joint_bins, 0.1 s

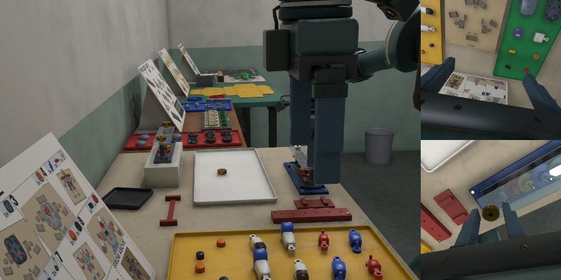R joints 29 75 -41 140 -107 93 73, 284 -282 82, 0 0 -100, -26 -97 0, 36. L joints -25 124 31 97 121 -88 23, 426 376 305, 0 0 -100, 0 100 0, 110. Torso joints 382. Base. Camera 514 790 429, 2 -97 -26, -100 -1 -4

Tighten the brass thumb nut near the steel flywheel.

129 128 127 128 128 128 104 84 128 128 128 128 128 128 128 255 128 128 128 128
